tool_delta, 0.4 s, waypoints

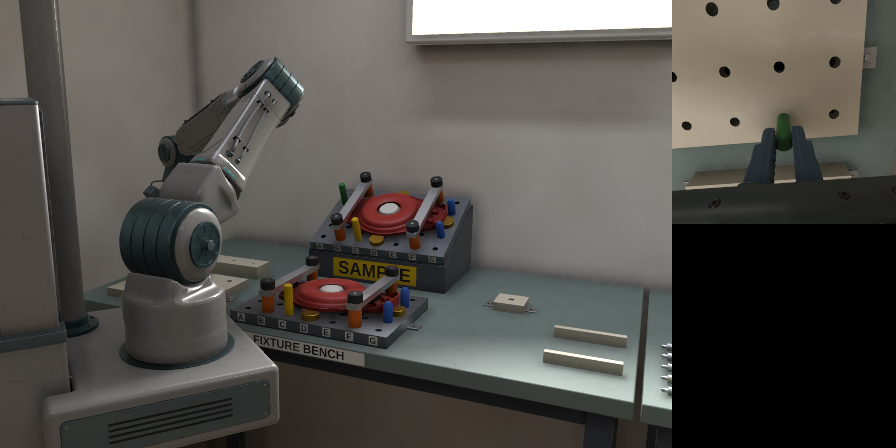R -344 380 1455, 0 100 0, -90 0 43, 15. Base. Camera 455, 0 22 98, 100 0 0

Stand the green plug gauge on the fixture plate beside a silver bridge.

R500489470500500500485 B500500500
